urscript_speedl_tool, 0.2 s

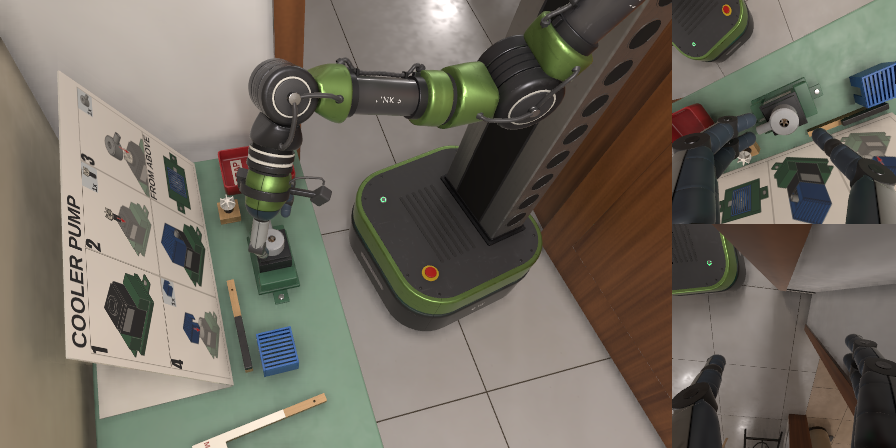R -123 910 960, 0 100 0, -89 0 -46, 126, tips 0 -75 146, 12 74 147, -12 74 147. L -44 729 418, 0 100 0, -25 0 -97, 61, tips 0 40 145, 12 -38 146, -12 -38 147. Camera 1624, 7 86 51, 100 -8 0

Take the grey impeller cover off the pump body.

speedl(in_tool([0.000, 0.000, 0.000, 0.00, 0.00, 0.00]), a=5) # right
rq_move(0) # right
set_thumb([0.000, 0.000, 0.000]) # right
set_index([0.000, 0.000, 0.000]) # right
set_middle([0.000, 0.000, 0.000]) # right
speedl(in_tool([0.000, 0.002, 0.011, -0.02, -0.01, 0.54]), a=5) # left
rq_move(135) # left
set_thumb([0.000, 0.000, 0.000]) # left
set_index([0.000, 0.000, 0.000]) # left
set_middle([0.000, 0.000, 0.000]) # left
